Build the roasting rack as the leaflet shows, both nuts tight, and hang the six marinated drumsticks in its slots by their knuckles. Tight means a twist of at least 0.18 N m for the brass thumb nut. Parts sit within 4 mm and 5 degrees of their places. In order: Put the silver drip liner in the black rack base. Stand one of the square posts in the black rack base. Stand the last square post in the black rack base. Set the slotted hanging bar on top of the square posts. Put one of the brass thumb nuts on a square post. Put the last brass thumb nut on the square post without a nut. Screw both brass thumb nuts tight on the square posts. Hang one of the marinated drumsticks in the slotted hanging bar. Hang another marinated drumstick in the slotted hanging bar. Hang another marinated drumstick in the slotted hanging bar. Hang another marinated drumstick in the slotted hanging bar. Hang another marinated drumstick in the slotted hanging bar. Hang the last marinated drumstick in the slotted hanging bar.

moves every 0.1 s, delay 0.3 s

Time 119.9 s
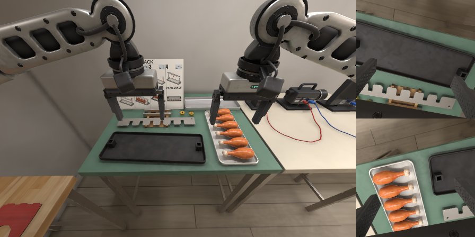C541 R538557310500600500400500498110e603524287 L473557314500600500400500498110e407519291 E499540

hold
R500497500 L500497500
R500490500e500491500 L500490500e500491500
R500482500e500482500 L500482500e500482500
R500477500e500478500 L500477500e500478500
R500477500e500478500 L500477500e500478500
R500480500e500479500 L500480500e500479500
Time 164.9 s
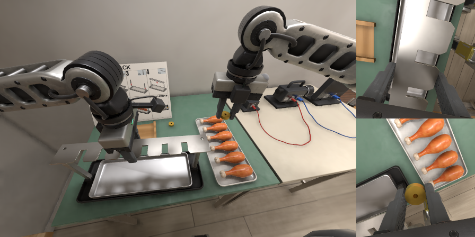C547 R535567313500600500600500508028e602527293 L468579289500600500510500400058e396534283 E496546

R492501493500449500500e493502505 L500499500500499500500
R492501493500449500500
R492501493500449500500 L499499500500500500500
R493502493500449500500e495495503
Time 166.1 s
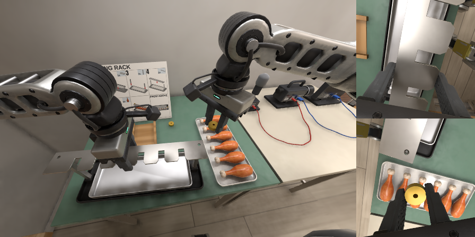C547 R524568303500600500425500566028e594529298 L467580287500600500510500401058e395534283 E496546

R493501493500449500500
R492501493500449501500
R492502494500449500500
R492501493500449500500
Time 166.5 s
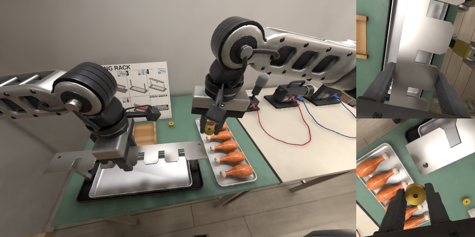C547 R521569300500600500400500494028e591528300 L467580287500600500510500401058e395534283 E496546

R492501493500449500500e493501504
R493501493500449500500
R493501493500452500500
R495501496500471500500
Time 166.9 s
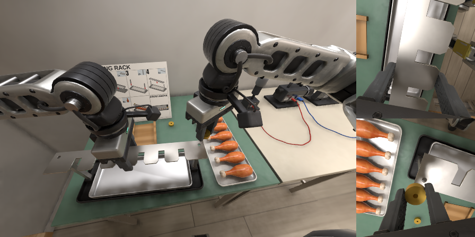C547 R517569297500600500441500419028e587529302 L467580287500600500510500401058e395534283 E496546

R499500499500490500500
hold
hold
R500500500 L500503499
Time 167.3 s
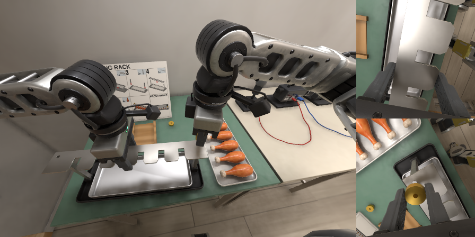C547 R515569295500600500483500401028e585530303 L467580287500600500510500401058e395534283 E496546

L500507499
L500508500
L500506500
L500503500
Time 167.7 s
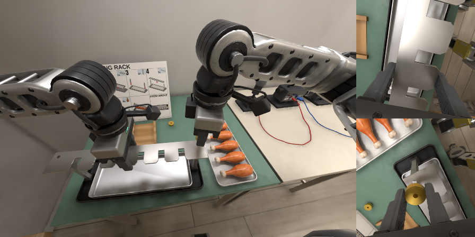C547 R515569295500600500483500401028e585530303 L467581287500600500510500401058e395535283 E496546

hold
hold
hold
hold
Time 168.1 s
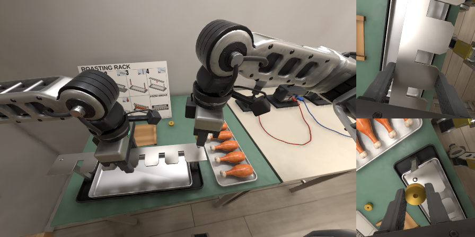C547 R515569295500600500483500401028e585530303 L467583287500600500510500401058e395536282 E496546

hold
L500499501
hold
L500499500
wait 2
L500504500
L500508500
hold
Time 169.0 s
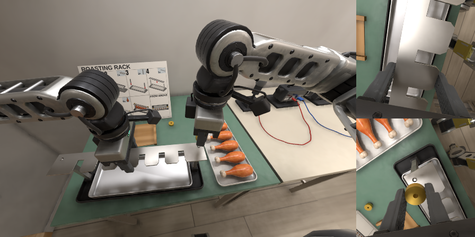C547 R515569295500600500483500401028e585530303 L467583287500600500510500401058e395536282 E496546

L500501500
hold
hold
R500511500
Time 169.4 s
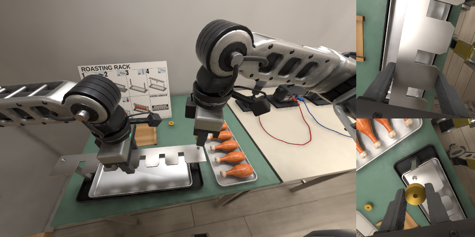C547 R515569295500600500483500401028e585530303 L467585287500600500510500401058e395537282 E496546

R501521500
R501521501
R500516501
R500511500
R500508499
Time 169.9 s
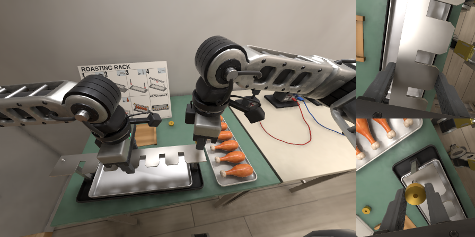C547 R515577295500600500483500401028e586534302 L467585287500600500510500401058e395537282 E496546

hold
hold
hold
R500502500 L500501500500500500527
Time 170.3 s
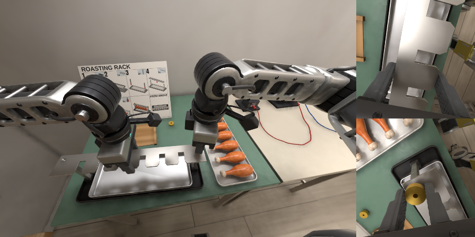C547 R515580295500600500483500401028e586536302 L467585287500600500510500401058e395537282 E496546

R500504500500504501500
R500504500500524500500
R500501500500546500500 L500497500
R500501500500556500500 L500484502500498500500
R500501500500558500500 L502472508500492500460
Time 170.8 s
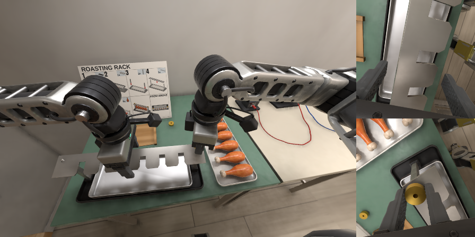C547 R515581295499600500476500403028e586537302 L467586287500600500510500401085e395537282 E496546

R500501500499558500500 L506478525500477500500e509484508
R500501500499558500500 L509491542500462500500
R500501500499558500500 L511500550500454500500
R500501500499557500500 L512504552500452500500
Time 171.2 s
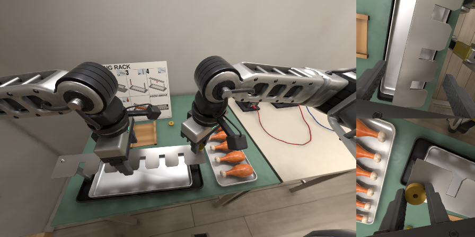C547 R515581295500600501407500463028e586537302 L468577292500600500527500404055e397532284 E496546

R500501500500557500500e501498500 L512505552500451500500
R500501500500558500500 L512507552501451500500
R500501500499558500500 L513511552501451501500
R500501500499558500500 L515517551501451500500
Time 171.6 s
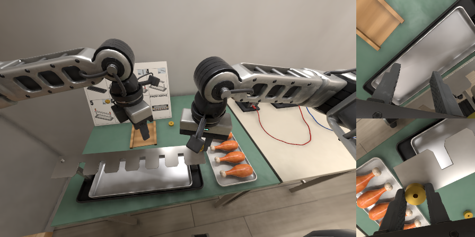C547 R515581295500600500407500537028e586537302 L472578312500600499578499438045e406532290 E496546

R500501500500558500500 L518525549501452500500
R500501500500558500500 L519534546501453500500
R500501500499557500500 L520542540501457500500
R500501500499557500500e500498500 L520546534501462500500
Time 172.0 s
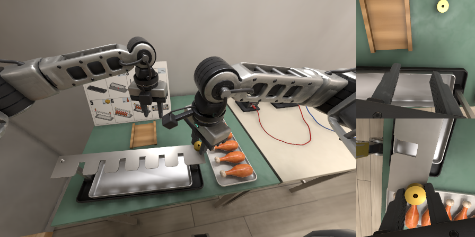C547 R515581295500600500481500598028e586537302 L479585337500600499599500517045e420535297 E496546

R500501500499558500500 L518543529501468500500
R500501500499554500500 L515536523501475500500
R500501500499534500500 L509522513501486500500
L503508504502495500500
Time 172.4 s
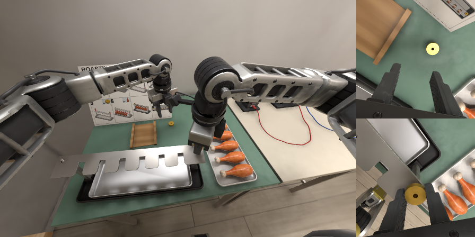C547 R515581295500600500554500584028e587537302 L487601351500600499576501565045e439543300 E496546

hold
R499501499500500500500
L500501500
hold
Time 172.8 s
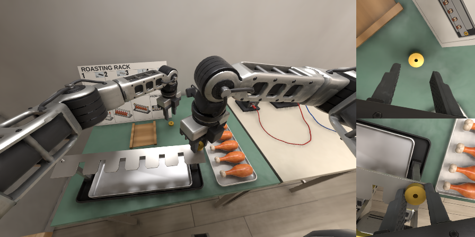C547 R515581295500600500583500555028e587537302 L490609355500600500563500578045e444545300 E496546

hold
hold
R500501500500524501500 L502517500
R500501500500548501500 L502533500499500500500
R499501501499556501500 L501536500
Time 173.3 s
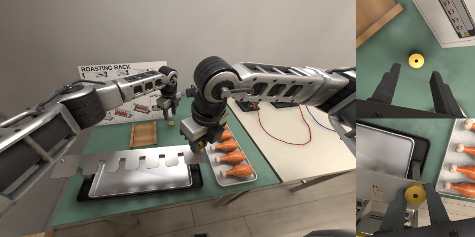C547 R515581295500600500583500555028e586537302 L490609355500600501563499578045e444545300 E496546

R499501501499558500500 L501528501
R499501500499558500500 L500516500
R500501500500558500500e500497500 L500505500501500500460
R500501500500558500500 L500500500501500500460
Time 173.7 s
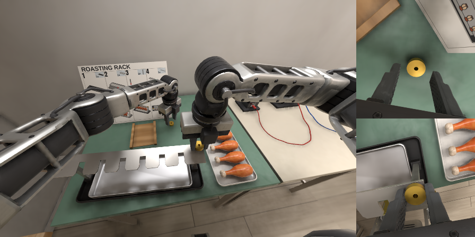C547 R515581295500600500598500479028e586537302 L490622355500600499563500578045e450552298 E496546

R500501500500554500500 L500500500500500500467
R500501500500533501500
R500501500500511501500
hold
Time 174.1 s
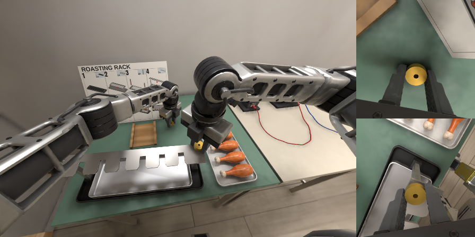C547 R515581295500600500556500417028e586536302 L491624355500600500563500578028e450553298 E496546

hold
hold
hold
R500501500500500500514 L500480500
R500501500500496500509 L500460501
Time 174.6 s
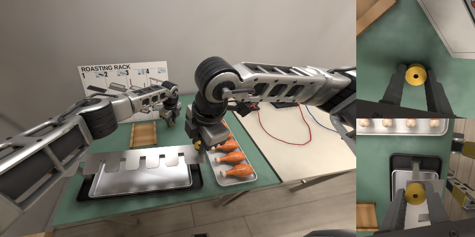C547 R515581295499600501539501408028e587536302 L491624355500600500563500578028e450553298 E496546

R500501500500475500500 L499453501
R500500500500457500500 L500459499
R500500500500468500500 L500475499
R499500500500488500500 L500492500
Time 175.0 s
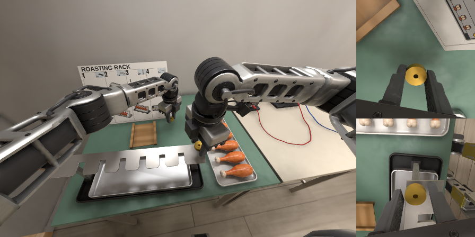C547 R515581295499600500553501415037e587537302 L490610356500600500563500578028e445546300 E496546

hold
hold
hold
hold
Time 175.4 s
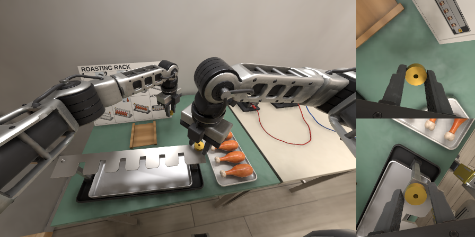C547 R515581295499600500575500434037e586537302 L490604355500600500563500578028e444543300 E496546

R500500500500479500500 L486489488500493500500
R500500500501457500500 L471477477500486500500
R499500499501448500500 L461470471500482500500
R500500500500444500500 L459468467499480500500
R501500500500442500500e501496500 L458466464499478500500
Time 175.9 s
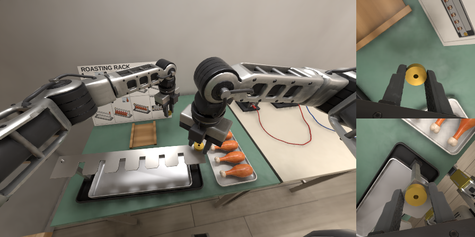C547 R515581295499600500592501461037e586537302 L484599351500600501555499584028e433541300 E496546

R500500500500442500500 L457465464499478500500
R500499500501442500500 L456465464499478500500
R500500500501442500500 L456466464499478500500
R500500500500442500500 L456471461499479500500e458485466
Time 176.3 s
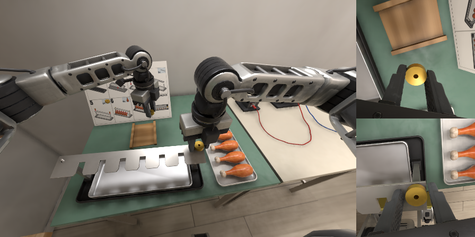C547 R515581295499600500584501554037e587536302 L464582334500600501522499598028e409536292 E496546

R500500500500442500500 L455476458499480500500
R500500500500441500500 L455483455499481501500
R500500500500441500500 L456490453499483501500
R500500500501442500500 L457495451499485500500
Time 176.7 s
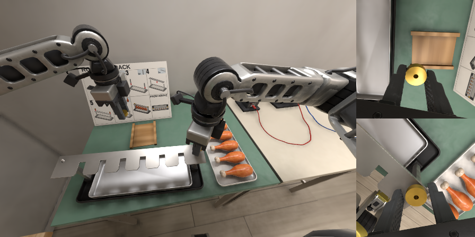C547 R515582295500600500522500598037e586537302 L447572319501600501494499600028e389531277 E496546

R500500500501442500500 L458498449499485500500
R500500499500442500500 L461500452499486500500
R500500500500443500500 L465501457499488500500
R501500500500459500500 L477500471499492500500
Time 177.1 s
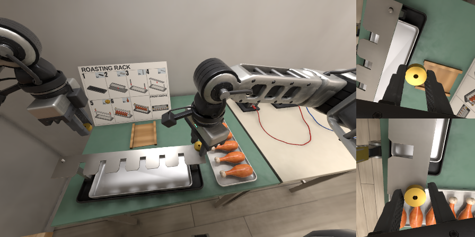C547 R515582295500600500438500578037e586538302 L428569298500600501471499596028e374530252 E496546

R501500500500483500500 L491500488
hold
R500501501500500500500
hold
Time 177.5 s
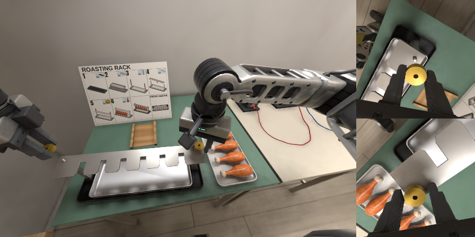C547 R515582295500600500405500531037e586538302 L418570285500600501459499591028e370530234 E496546

L499500500
L500507500
L501517501
L501521500
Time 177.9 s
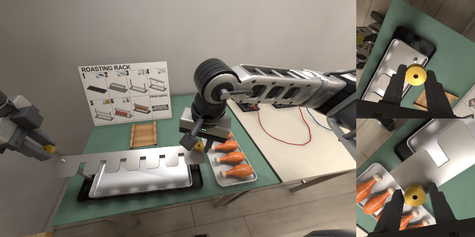C547 R515582295500600500405500531037e586538302 L418570285500600500459500591028e370530234 E496546

L501518500
L501513500
L500509500
L500505500
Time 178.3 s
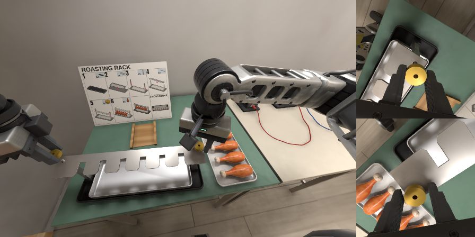C547 R515582295500600500405500531037e586538302 L419578285500600500459500591028e370531233 E496546

hold
hold
R500500500500475500500 L500502500
R500500500500451500500 L500504500500504500500
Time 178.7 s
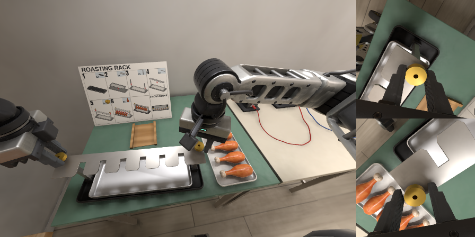C547 R515582295500600500405500531037e586538302 L419580285500600500459500591028e370532232 E496546

R500500500500443500500e501498500 L500503500500524500500
R500500500500442500500 L500501500500546500500
R500500500501441500500 L500501500500556500500
R500500500501441500500 L500501500500558500500
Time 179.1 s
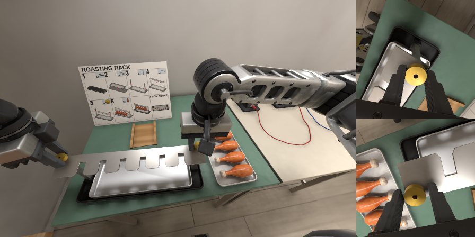C547 R515582295500600500407500462037e586538302 L419581285500600500484500599028e370532232 E496546

R500500500500442500500 L500501500500558500500
R500500500500446500482 L500501500501558500500
R500500500500467500500 L500501501501558499500
R500500500500493500500 L500501501500558499500
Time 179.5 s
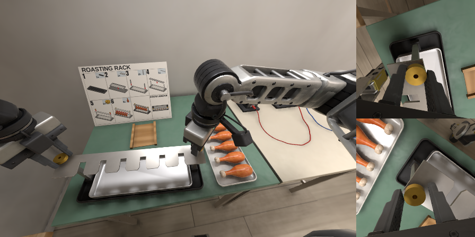C547 R515582295499600500461500408037e586538302 L419581285500600500557500582028e370532233 E496546

R500500501500523500500 L500501501500558500500
R500500501500546500500 L500501500501558500500
R500500500500556500500e499498500 L500501500501558499500
R500500500500558500500 L500501501500558499500
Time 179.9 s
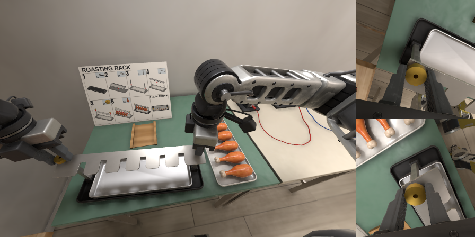C547 R515582295499600500474500403028e586538302 L419581285500600500600500509028e370532232 E496546

R500500500499559500500 L500501501500558500500
R500500500499559500500 L500501500500558500500
R499500500499558500500e499497501 L500501500500557499500
R499500500500558500500 L500501501500557499500e499501500
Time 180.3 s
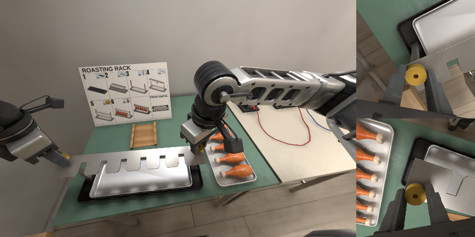C547 R515583295500600500409500458028e586539302 L418582285500600500570500429028e370533232 E496546

R500500500500558500500 L500501501500558500500
R500500500500558500500 L501501500501558500500
R500500500500559500500 L501501500501558500500
R499500500500559500500 L500501501500558500500
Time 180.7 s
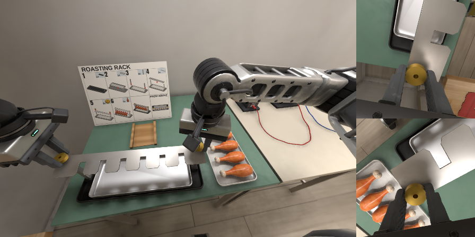C547 R515583295500600500415500553028e586537302 L418582285500600499479499402028e370533232 E496546

R499500500500558500500 L500501501500558500500
R500500500500558501500 L500501501500558499500
R500500500500558501500 L500501500500558499500
R500500500499558500500 L501501500501558500500
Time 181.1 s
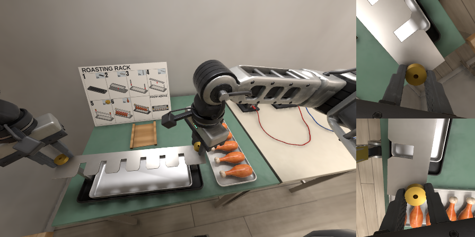C547 R515583295500600500488500599027e586538302 L418582285500600499411500454028e370533233 E496546

R499500500499559500500 L501501500501558500500
R499500500499559500500 L501501500500554500515
R500500499499558501500e502497499 L500501500500533500509
R500500499499558501500e503497500 L500501500500507500500e500496499
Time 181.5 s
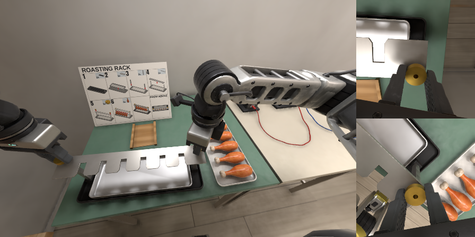C547 R515583295500600500562500579027e586538302 L419582285500600500404500529028e370533233 E496546

R499500499499558500500 L500500500500477500500
R499500500499559500500 L500499500500453500500
R500500500500559500500 L499500499500444499500
R500500500500558500500 L500500500500442500500
